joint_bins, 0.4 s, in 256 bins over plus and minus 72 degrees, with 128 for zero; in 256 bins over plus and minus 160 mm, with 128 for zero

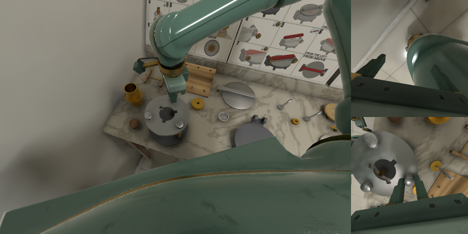R joints 111 24 -113 116 118 -81 20, 391 -74 967, 0 1 -100, 100 2 0, 24. L joints -14 14 -27 63 15 -45 39, 118 235 468, 0 0 -100, 0 -100 0, 110. Torso joints 336. Base. Head -15 64. Camera 127 -16 1351, 42 -11 -90, -26 -97 0

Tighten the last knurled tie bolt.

128 128 128 128 128 128 129 38 128 128 128 128 128 128 128 255 128 128 128 128 128 128
